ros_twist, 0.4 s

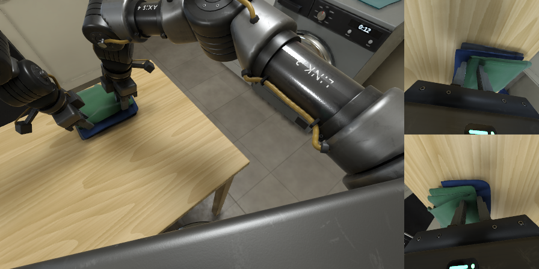R 584 147 49, 7 25 -97, -88 -45 -18, 25. L 529 252 49, 24 -10 -97, 88 45 17, 25. Base. Head -12 58. Camera 117 -14 531, 52 -11 -85, -21 -98 0

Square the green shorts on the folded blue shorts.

right_twist: {linear: {x: 0.007, y: 0.004, z: 0.001}, angular: {x: -0.01, y: 0.01, z: 0.00}}
right_gripper: {position: 0.016}
left_twist: {linear: {x: 0.009, y: 0.003, z: 0.002}, angular: {x: 0.01, y: 0.01, z: 0.00}}
left_gripper: {position: 0.016}
cmd_vel: {linear: {x: 0.000, y: 0.000}, angular: {z: 0.000}}
head: {pan: 0.00, tilt: 0.00}
